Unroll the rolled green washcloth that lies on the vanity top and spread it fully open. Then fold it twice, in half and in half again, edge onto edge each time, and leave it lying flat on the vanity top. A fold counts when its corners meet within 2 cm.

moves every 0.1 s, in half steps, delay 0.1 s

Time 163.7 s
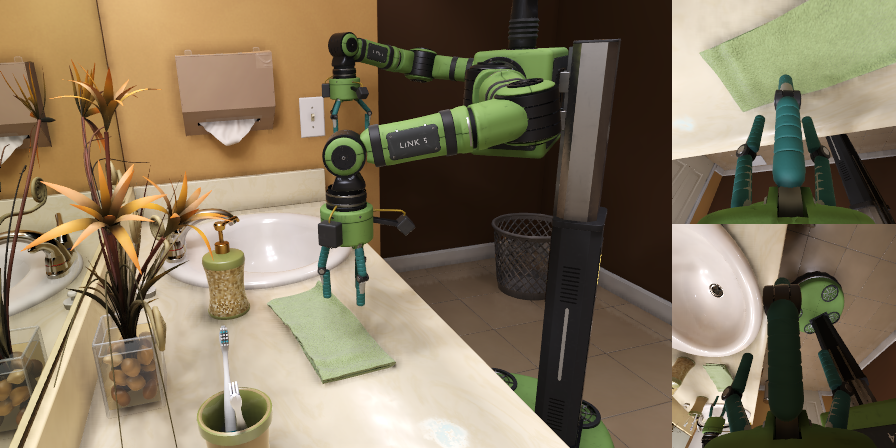C519 R506557612500600500549500587102e563516650 L502596446500600500448500585060e571527447

L505490538500466500500
hold
hold
hold
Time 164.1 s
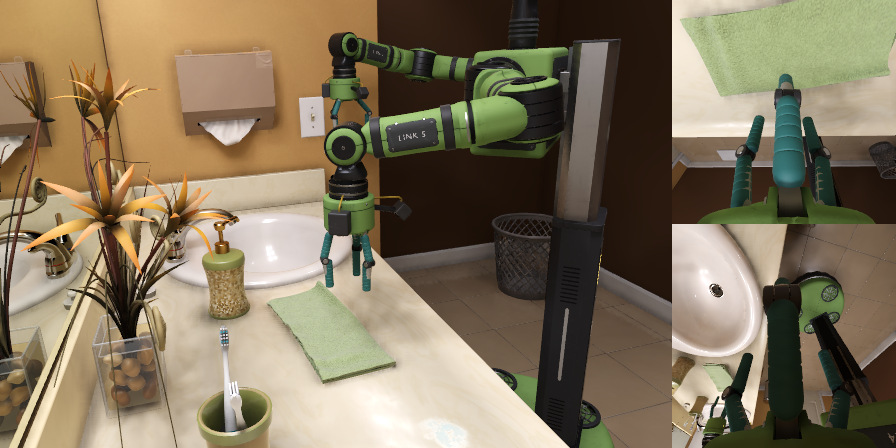C519 R506557612500600500549500587102e563516650 L503594452500600499431500573060e572527447

hold
hold
L470516528500494500491
L443532555500490500481e433512510
L417548582500486500500
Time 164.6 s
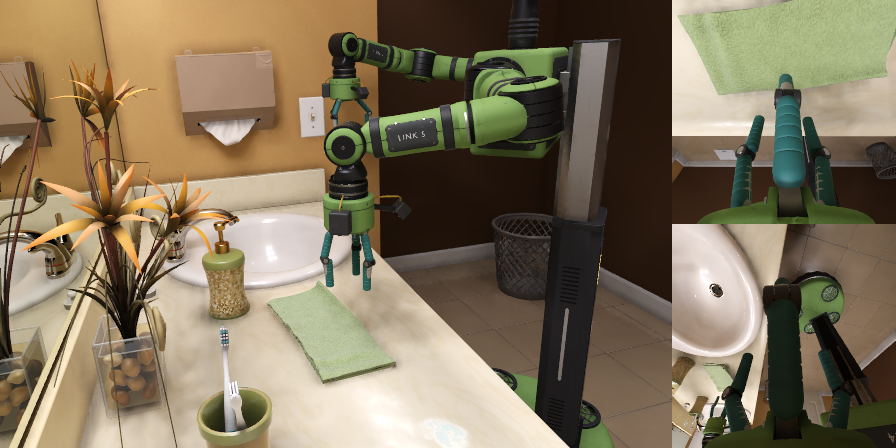C519 R506557612500600500549500587102e563516650 L502595454499600500430500571049e569527448

L406552590500486500489
L405554592500484500500
L408554590500486500495
L426554574500488500500
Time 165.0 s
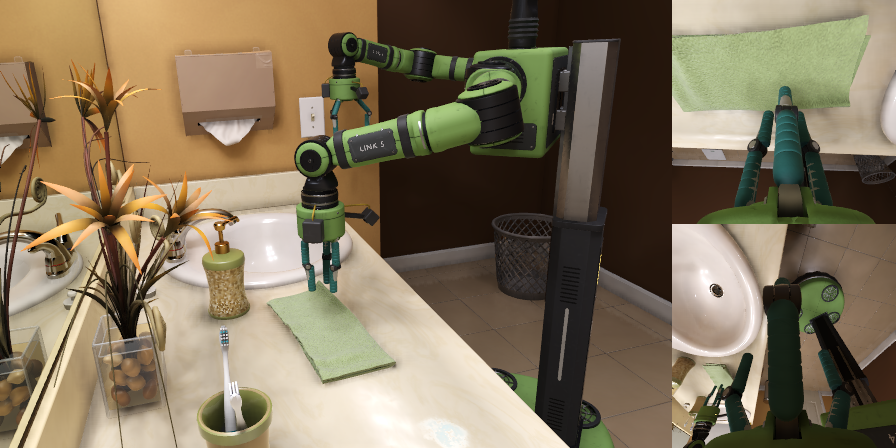C519 R506557612500600500549500587102e563515650 L488603467500600500425500566029e551527452

L443556555500490500500
L467558532
L484556515500496502496
L495540505
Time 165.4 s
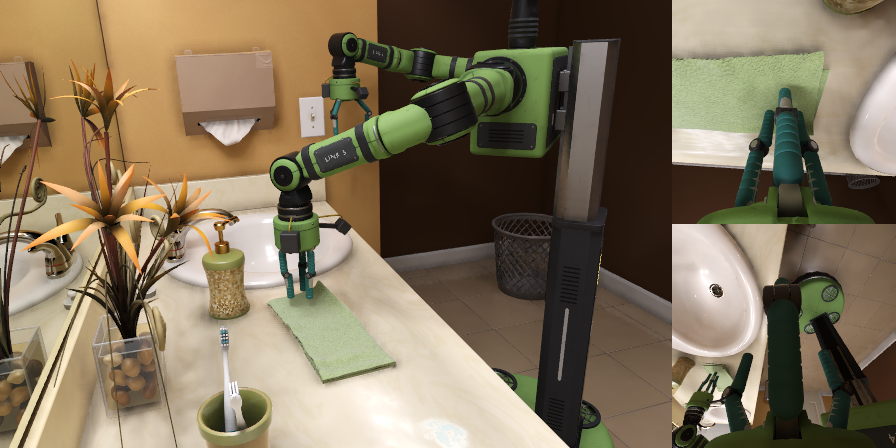C519 R506557612500600500549500587102e563515650 L479612476501600500421501562025e539527458

L498522500500498502495
L500508500500496502500
L500508500500496500494
L500508500500496500500
